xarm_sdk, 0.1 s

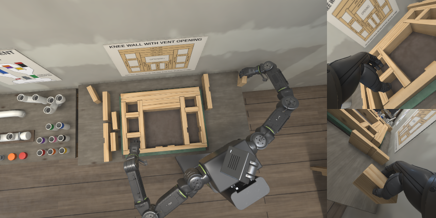R 463 -530 165, 0 0 -100, 57 82 0, 32, tips 14 16 104, 17 61 105, 3 61 105, -11 60 102, -23 59 92. L 383 420 250, 0 -1 -100, -88 48 0, 48, tips 13 -9 104, 18 -70 105, 3 -69 105, -10 -70 102, -23 -72 92. Base. Camera 311 263 1460, 18 -9 -98, -49 -87 0
right.set_servo_cartesian([463.2, -529.6, 165.2, -180.0, 0.0, 145.4])
right.set_gripper_position(335)
right.move_thumb(13.7, 16.5, 104.4)
right.move_index(17.5, 61.1, 105.3)
right.move_middle(2.8, 60.6, 104.9)
right.move_ring(-11.1, 59.7, 102.2)
right.move_little(-22.8, 58.9, 91.7)
left.set_servo_cartesian([383.1, 420.3, 249.6, -180.0, -0.3, -118.7])
left.set_gripper_position(506)
left.move_thumb(12.7, -9.1, 104.2)
left.move_index(17.9, -70.0, 105.5)
left.move_middle(3.2, -69.3, 105.1)
left.move_ring(-10.3, -69.9, 102.3)
left.move_little(-22.6, -71.5, 91.9)
base.move(0.0, 0.0, 0.0)

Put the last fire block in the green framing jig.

right.set_servo_cartesian([462.8, -529.4, 187.0, -180.0, -0.2, 145.3])
right.set_gripper_position(178)
right.move_thumb(14.2, 53.5, 89.4)
right.move_index(17.1, 39.4, 98.3)
right.move_middle(3.3, 50.1, 101.7)
right.move_ring(-9.9, 54.5, 101.1)
right.move_little(-22.2, 57.5, 91.6)
left.set_servo_cartesian([383.3, 420.3, 249.6, -180.0, -0.4, -118.7])
left.set_gripper_position(510)
left.move_thumb(12.7, -9.2, 104.2)
left.move_index(17.4, -70.1, 105.4)
left.move_middle(3.2, -69.8, 105.1)
left.move_ring(-10.2, -70.6, 102.2)
